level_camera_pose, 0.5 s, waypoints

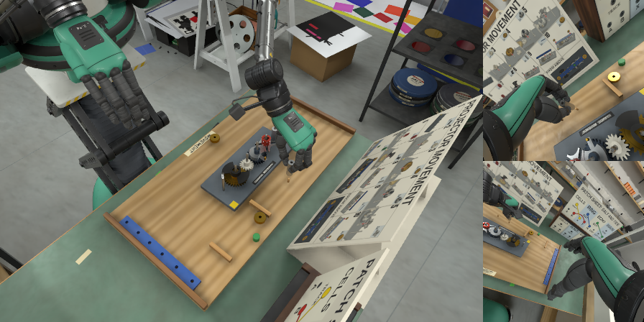R -202 399 446, 0 100 0, 71 0 -70, 96, tips 15 -12 123, 21 106 124, 4 106 125, -13 107 122, -28 104 102. L 122 640 489, 4 100 -3, -71 5 70, 7, tips 16 -36 124, 24 -57 125, 7 -58 125, -10 -41 57, -22 -41 52. Base. Camera 724, 1 79 61, 100 -1 0
R449600362500600500571500430096t500500500i500500500m500500500r500500500l500500500 L531660372504600497429505570007t500500500i500500500m500500500r500500500l500500500 B500500500

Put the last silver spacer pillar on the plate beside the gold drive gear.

L509648368503600497429504570000t501490497i499505498m499505497r500499499
